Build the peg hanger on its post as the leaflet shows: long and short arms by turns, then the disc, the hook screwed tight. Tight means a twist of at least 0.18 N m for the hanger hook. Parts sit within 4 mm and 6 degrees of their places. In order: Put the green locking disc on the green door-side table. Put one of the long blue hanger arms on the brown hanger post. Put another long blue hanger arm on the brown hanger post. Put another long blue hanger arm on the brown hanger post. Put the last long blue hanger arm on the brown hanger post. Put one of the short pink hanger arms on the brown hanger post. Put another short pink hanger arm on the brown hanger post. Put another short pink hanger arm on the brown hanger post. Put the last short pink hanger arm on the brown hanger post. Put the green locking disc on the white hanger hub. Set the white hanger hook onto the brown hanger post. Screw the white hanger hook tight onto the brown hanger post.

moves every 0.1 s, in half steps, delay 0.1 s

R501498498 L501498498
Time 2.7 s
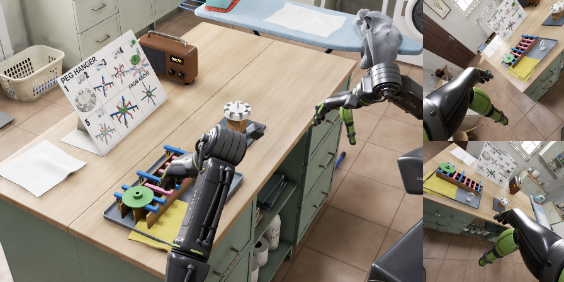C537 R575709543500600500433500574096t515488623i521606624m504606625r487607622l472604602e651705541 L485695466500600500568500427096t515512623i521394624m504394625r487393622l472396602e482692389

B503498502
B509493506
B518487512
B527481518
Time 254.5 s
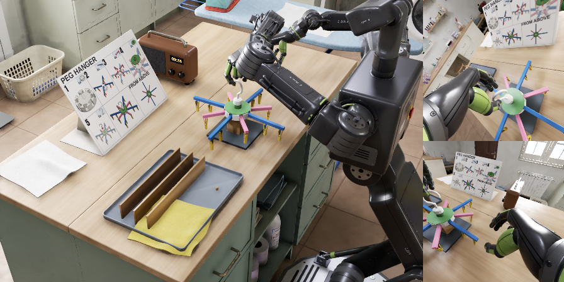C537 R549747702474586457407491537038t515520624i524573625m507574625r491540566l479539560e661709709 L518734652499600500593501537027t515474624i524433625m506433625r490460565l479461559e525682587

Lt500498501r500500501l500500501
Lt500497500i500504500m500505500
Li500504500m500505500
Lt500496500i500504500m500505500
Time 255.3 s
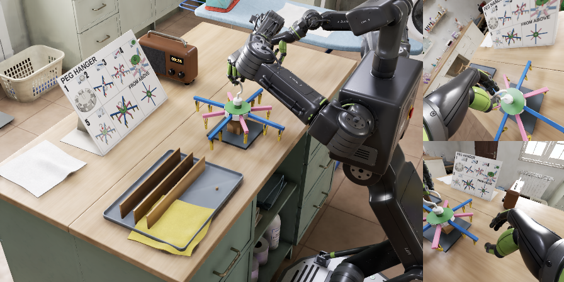C537 R549747702474586456407491537038t515520624i524573625m507574625r491540566l479539560e661709709 L518734652499600500593501537009t515467624i524442625m506445625r490460566l479461560e525682587

Lt500496500i500499500m500502500
Lt500498500m500500499
Lt500497499i500503499m500503498r500500499l500500499
Lt501493498i499506499m500506497r500500497l500500498
Lt501490497i499507498m499508497l501500497
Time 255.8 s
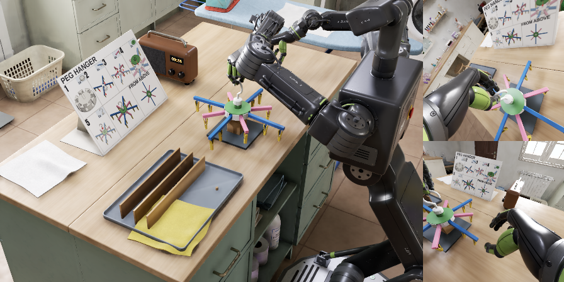C537 R549747702474586456407491537038t515520624i524573625m507574625r491540566l479539560e661709709 L518734652499600500593501537005t515464624i524443625m506446625r490460566l479461559e525682587

Lr500500497
Lt501489496r500500497l501499497
Lr500500497
Lr500500497l500500498
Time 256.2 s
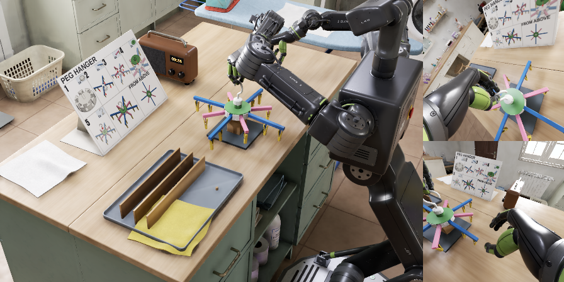C537 R549747701474586457407491537038t515520624i524573625m507574625r491540566l479539560e661709709 L518734652499600500593501537002t515463624i524445625m506448625r490460562l479461556e525682587

Lr500500497l500500498
L502498496500502500500
L500498497500508500500t500490497r500499497l500499498
L501500499500520500500
L503500497500532500500e488490481
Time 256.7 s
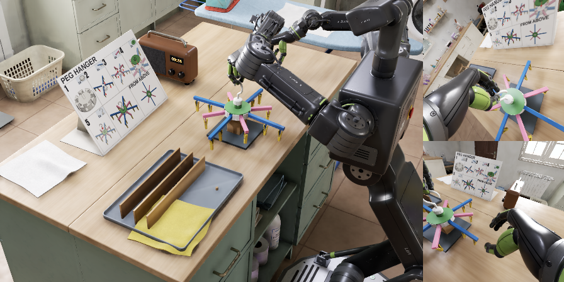C537 R549747702474586456407491537038t515520624i524573625m507574625r491540566l479539560e661709709 L518734652499600500594501535002t515463624i524444625m506447625r490460559l479460553e525682586

L502500496500546500500i499506498r500499499l500499499
L502500496500558500500
L502500496501566499500t500492498i499505499m500505498r500499499l500499499
L502500496501568499500t500490497i499506498r500499499
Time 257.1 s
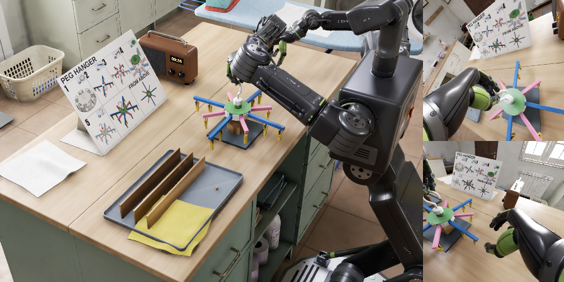C537 R549747701474586456407491537038t515520624i524573625m507574625r491540566l479539560e661709709 L518734652499600500600501502002t515463624i524444625m506448625r490458557l478459552e521680579

L502502496500568500500m500506497e470506448
L502502496500568500500r499499499
L502500496500568500500
L502500496499568499500
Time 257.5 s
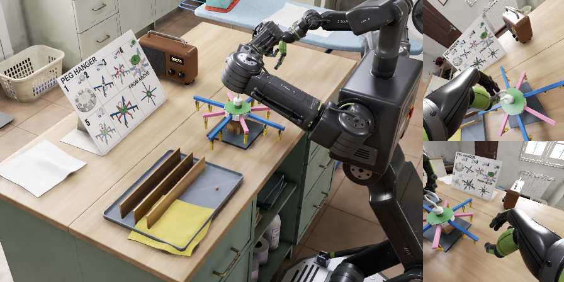C537 R549747701474586456407491537038t515520624i524573625m507574625r491540566l479539560e661709709 L518734652499600500588501453002t515463624i524445625m506448625r490458556l478458551e514681567

L502502496499566499500e477524456
L502502496501566499500
L502502496501568499500
L500502497499568499500
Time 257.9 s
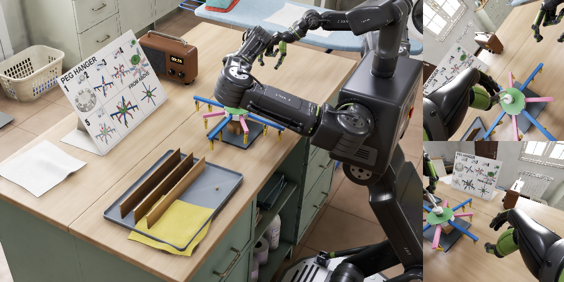C537 R549747702474586456407491537038t515520624i524573625m507574625r491540566l479539560e661709709 L518734652499600500554500416002t515463624i524445625m506448625r489457556l478458551e509686558

L500502497499568499500
L497502497501568499500
L497502497501568499500
L499502496499568499500e498534516
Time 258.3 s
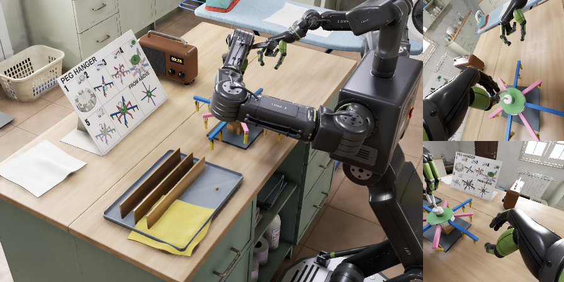C537 R549747702474586457407491537038t515520624i524573625m507574625r491540566l479539560e661709709 L518734653500600500506500400002t515463624i524445625m506448625r489457556l478458551e506694554

L502502496499568499500
L502502496499568499500
L499502496499568499500
L499502496500568500500
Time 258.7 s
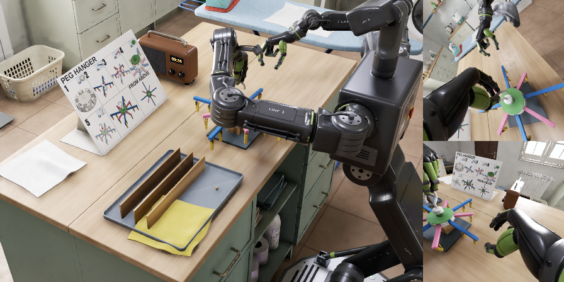C537 R550747702474586457407491537038t515520624i524573625m507574625r491540566l479539560e661709709 L518734653500600500456500410002t515463624i524445625m506448625r489457556l478458551e506701559

L499502496500568500500
L499502496497568500500t499489496m500505498e528498567
L500502497497560500500
L502502496497550500500
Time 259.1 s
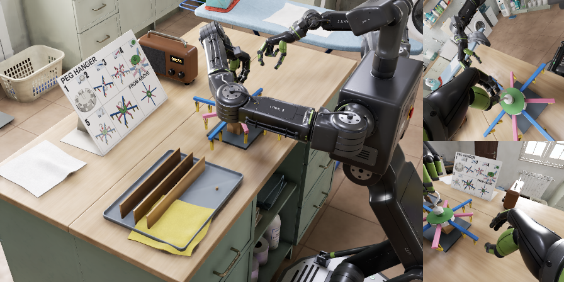C537 R549747701474586457407491537038t515520624i524573625m507574625r491540566l479539560e661709709 L518734653500600500418500443002t516463624i524445625m506448625r489457556l478458551e510704570

L500502494499536499500
L499500496500522500500
L499500496499512501500
hold
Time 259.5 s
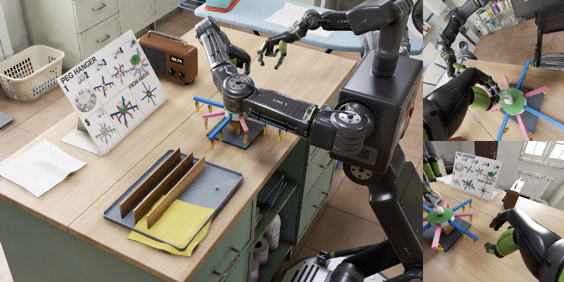C537 R550747702474586457407491537038t515520624i524573625m507574625r491540566l479539560e661709709 L518734653500600500405501468002t516463624i524445625m507448626r489457556l478458551e514703579

hold
Lt499493498i499504499m499504498
Lt500498500i500501500m500501500
Lt500501500i500499500m500499500
Lt500503500i500497500m500496500
Lt500505500i500495500m500493500r500500501
Lt499519499i500484499m500478499r500501502l500500503
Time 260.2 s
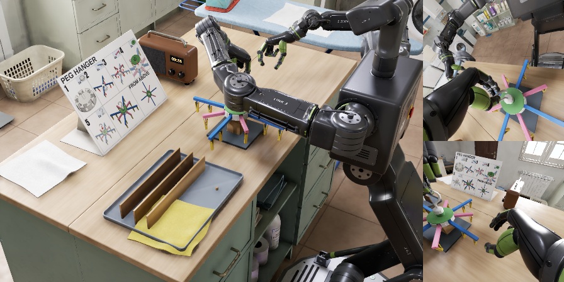C537 R549747701474586456407491537038t515520624i524573625m507574625r491540566l479539560e661709709 L518734653500600500405500470006t516465624i525443626m507446626r489457556l478458551e515702580

Lt499521500i499474498m500477499r500502506l501502505
Lt500516500i499480499m500481499r500501504l501503504
Lt500507500i499491500l501502504
Li500500501r501502503l500500503
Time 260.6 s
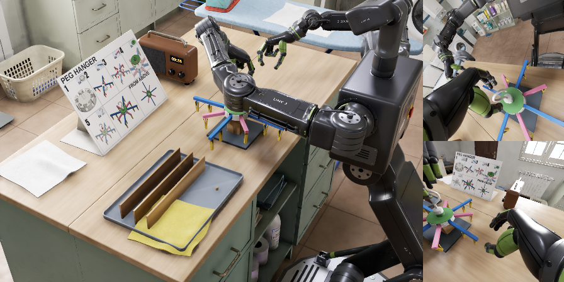C537 R549747702474586456407491537038t515520624i524573625m507574625r491540566l479539560e661709709 L518735653500600499405500470049t515485624i524419624m507423625r490459561l479460555e515702580

L502498496m499499500r501502503l500500503
Lr500501503
L502498496500498500500
L502498496500490500500r500499502l500500501
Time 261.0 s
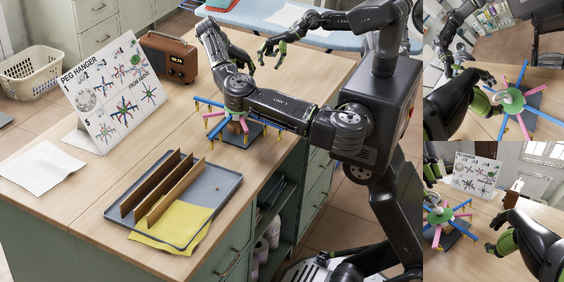C537 R549747702474586457407491537038t515520624i524573625m507574625r491540566l479539560e661709709 L518734653500600499405500469052t515487624i524419625m506419625r491461564l479461558e515702580

L502498496501476499500
L500498494501454499500e473504454
L499498496500434500500
L500498494501418501500
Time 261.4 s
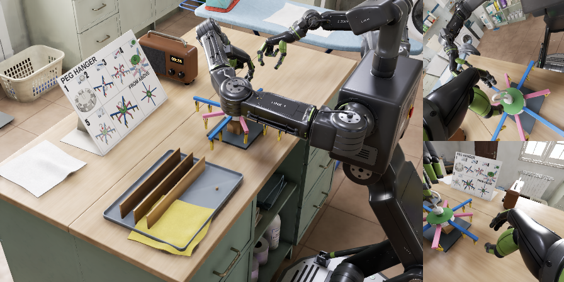C537 R549747702474586456407491537038t515520624i524573625m507574625r491540566l479539560e661709709 L518735653500600499410500457052t515487624i524419625m506419625r490460566l479461560e511703574

L502500496501408501500e474484423
L503496497501406499500
L503496497501406499500
L503496497501408501500
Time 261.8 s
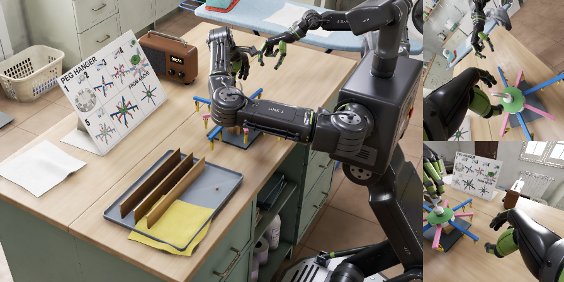C537 R549747701474586456407491537038t515520624i524573625m507574625r491540566l479539560e661709709 L518735652500600499452499412052t515487624i524419625m506419625r490460566l479461560e506700558

L502498496500410500500
L500498497501410499500e514444503
L500498497501408499500
L501498499500406500500
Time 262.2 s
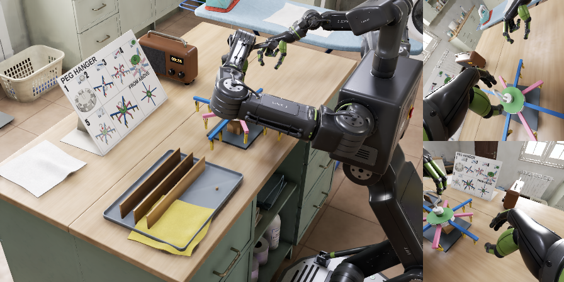C537 R550747702474586456407491537038t515520624i524573625m507574625r491540566l479539560e661709709 L518735652500600499518499402052t515487624i524419625m506419625r490460566l479461560e507689554

L501498499501404501500
L501498499501404501500e536464570
L501498499500402500500
L500498497500402500500
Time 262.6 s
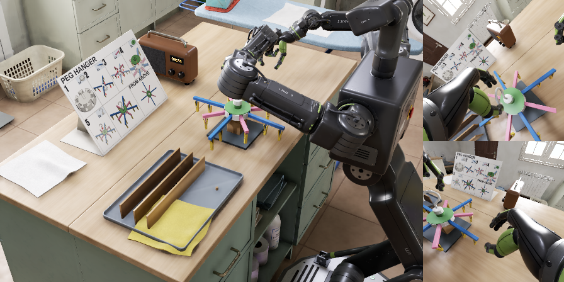C537 R549747702474586456407491537038t515520624i524573625m507574625r491540566l479539560e661709709 L518735652500600501583501444052t515487624i524419625m506419625r490460566l479461560e513680565

L502502496500402500500e550496582
L501500499500410500500e543518578
L503498497499420499500t500498500i500502500m500502500
L502500496499440499500t500488500i500512500m500511500
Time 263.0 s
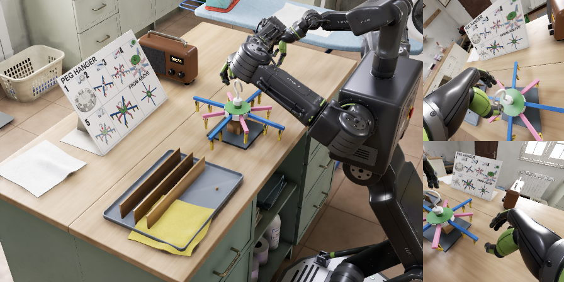C537 R549747702474586456407491537038t515520624i524573625m507574625r491540566l479539560e661709709 L518735653499600501600501504052t515487624i524419625m506419625r490460566l479461560e522680581

L502500496499462499500m500511500
L502500496499480499500t500497500i500504500m500504500
Lt500495499i499502499m500502499l500500499
L502498496t500498500i500503500m500504500l501500500
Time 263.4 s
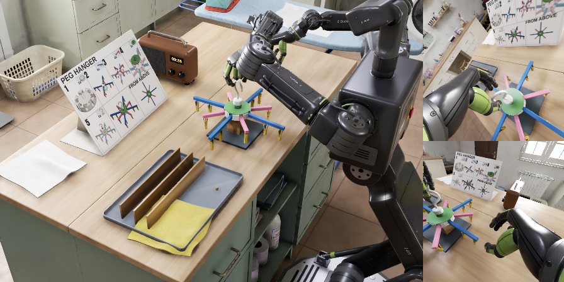C537 R549747702474586456407491537038t515520624i524573625m507574625r491540566l479539560e661709709 L518735653500600500590500543033t515477624i524430625m506429625r490460566l479461560e526683588

Lm500504500
Lt500498501i500503501m500503501
Lt500497500i500505500m500504500
Lt500496500i500506500m500504500
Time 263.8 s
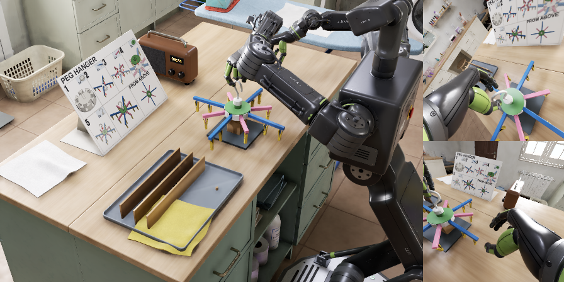C537 R549747701474586457407491537038t515520624i524573625m507574625r491540566l479539560e661709709 L518735652500600500590500543028t515475624i524432625m506432625r490460566l479461559e526683588

Lt500495500i500506500m500505500
Lt500496500i500506500m500504500
Lt500496500i500506500m500504500
Lt500496500i500506500m500505500
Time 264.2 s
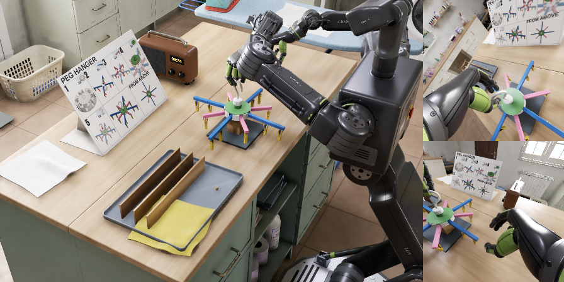C537 R549747702474586456407491537038t515520624i524573625m507574625r491540566l479539560e661709709 L518735653500600500590500543016t515470624i524439626m506438625r490460566l479461559e526683588

Lt500496500i500506500m500504500
Lt500496500i500503500m500505500
Lt500495500i500501499m500505500
Lt499500500m500505500
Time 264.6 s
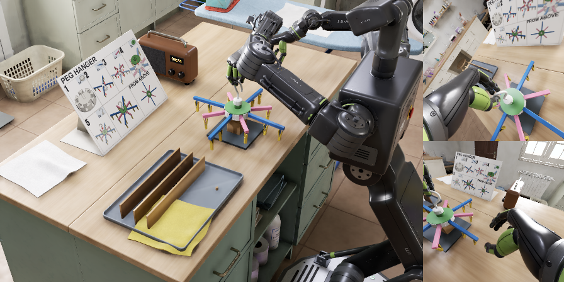C537 R549747701474586457407491537038t515520624i524573625m507574625r491540566l479539560e661709709 L518735652500600500590500543007t515466625i524445626m506443625r490460566l479461559e526683588

Lt500501500m500505500
Lt500494498i499505499m500502499
Lt501486496i498508498m500503498r500500497l500500498
Lt502480493i498510497m500505496
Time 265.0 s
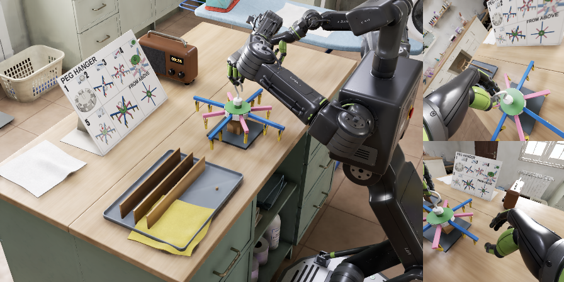C537 R549747702474586456407491537038t515520624i524573625m507574625r491540566l479539560e661709709 L518735653500600500590500543005t515466625i524445625m506447626r490460566l479461559e526683588

Lm500507496l500500497
Li497511496r500500497
L502498496501502501500l500500498
L502498496500508500500r500500497l500500498
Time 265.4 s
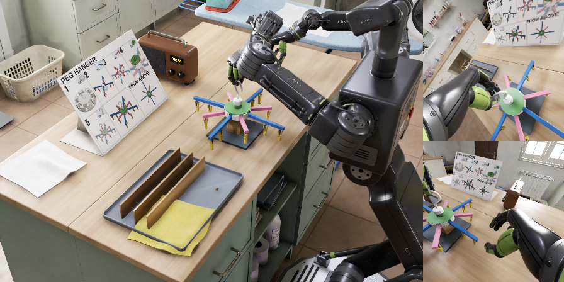C537 R549747702474586456407491537038t515520624i524573625m507574625r491540566l479539560e661709709 L518735653500600500590500543002t515463624i525445626m507446625r491460563l479461557e526683588

L500498497500520500500
L501498499500532500500r499500497l500499498
L502498496500544500500
L502500496500558500500r500499498l500499498
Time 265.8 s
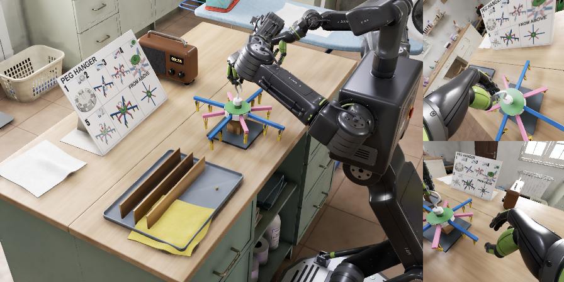C537 R549747702474586456407491537038t515520624i524573625m507574625r491540566l479539560e661709709 L518735653499600500595501530002t515463624i524445626m507446625r490460559l479460554e524682585

L502500496500566500500
L502498496501568499500
L502498496501570499500r500499499l500499498e468502445
L502498496500570500500
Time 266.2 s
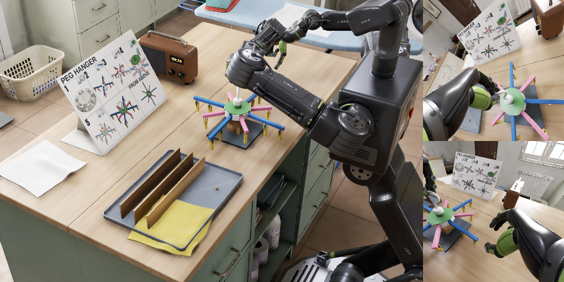C537 R549747701474586456407491537038t515520624i524573625m507574625r491540566l479539560e661709709 L518735652499600500599501484002t515463624i524445626m507446625r490459558l479459552e517682575

L502498496500568500500
L502500496499568499500r499499499
L499498496499568499500e476522451
L499498496501568499500
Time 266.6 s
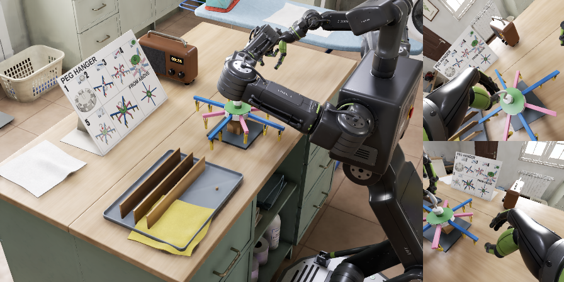C537 R549747702474586456407491537038t515520624i524573625m507574625r491540566l479539560e661709709 L518735652499600500577500436002t516463624i524445626m507446625r490458557l478458551e511685564

L500498494501570499500
L500498494501570499500
L500498497499568499500
L499498499499568499500e492530491
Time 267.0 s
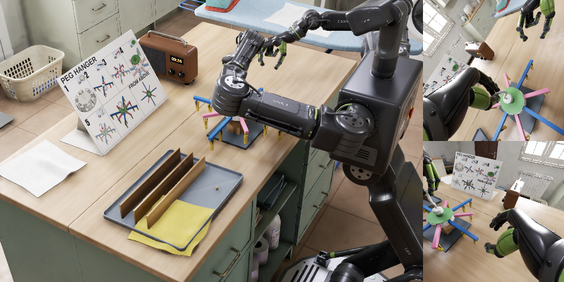C537 R549747702474586456407491537038t515520624i524573625m507574625r491540566l479539560e661709709 L518735652499600500541500409002t516463624i524445626m507446625r490458556l478458551e507691555

L500498497501568499500
L499498496501568499500
L499498496500568500500
L500500497500570500500
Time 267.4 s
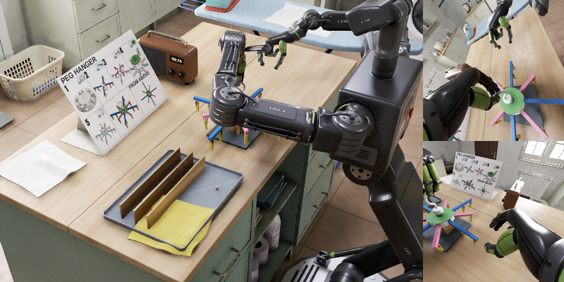C537 R549747702474586457407491537038t515520624i524573625m507574625r491540566l479539560e661709709 L518735652500600500485500401002t516463624i524445626m507446625r490458556l478458551e505698554

L500500497500570500500
L500498497500570500500
L500498497500570500500e521502560
L500498497500570500500
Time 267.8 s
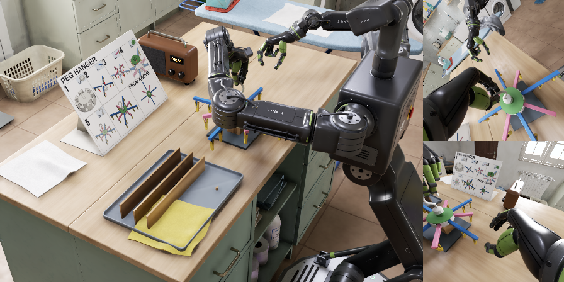C537 R549747702474586457407491537038t515520624i524573625m507574625r491540566l479539560e661709709 L518735652501600500438500422002t516463624i524445626m507446625r490458556l478458551e507704563

L500498497500564503500
L500498497501552501500
L500498497500538500500
L499498496499524501500
